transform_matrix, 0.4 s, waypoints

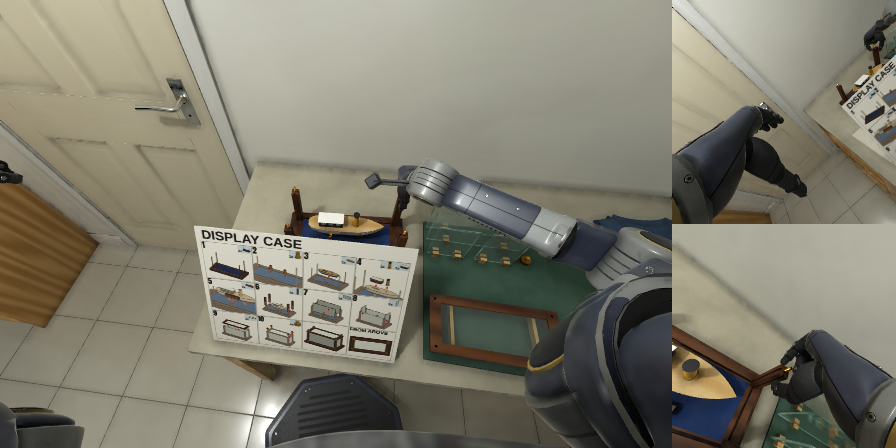R 538 -242 943, 4 -2 -100, 97 -22 5, 16, tips 15 25 124, 15 70 126, 6 42 71, -10 40 63, -22 39 58. L 381 407 1231, 18 -11 -98, -85 49 -21, 96, tips 15 12 123, 21 -106 124, 4 -106 125, -13 -107 122, -28 -104 102. Base. Head -9 56. Camera 103 -10 1533, 54 -8 -83, -15 -99 0
right matrix: 0.225 0.973 0.044 0.538 0.974 -0.225 -0.021 -0.242 -0.011 0.047 -0.999 0.943; gripper: 0.016; thumb: 0.015 0.025 0.124; index: 0.015 0.070 0.126; middle: 0.006 0.042 0.071; ring: -0.010 0.040 0.063; little: -0.022 0.039 0.058
left matrix: -0.503 -0.845 0.181 0.381 -0.865 0.491 -0.107 0.407 0.002 -0.210 -0.978 1.231; gripper: 0.096; thumb: 0.015 0.012 0.123; index: 0.021 -0.106 0.124; middle: 0.004 -0.106 0.125; ring: -0.013 -0.107 0.122; little: -0.028 -0.104 0.102
base: 0.000 0.000 0.000
head: -0.149 0.986

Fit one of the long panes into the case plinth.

right matrix: 0.225 0.973 0.044 0.538 0.974 -0.225 -0.021 -0.243 -0.010 0.048 -0.999 0.957; gripper: 0.015; thumb: 0.015 0.026 0.124; index: 0.015 0.069 0.126; middle: 0.006 0.043 0.073; ring: -0.010 0.040 0.066; little: -0.021 0.039 0.059
left matrix: -0.503 -0.845 0.181 0.381 -0.865 0.491 -0.107 0.406 0.001 -0.210 -0.978 1.232
base: 0.000 0.000 0.001
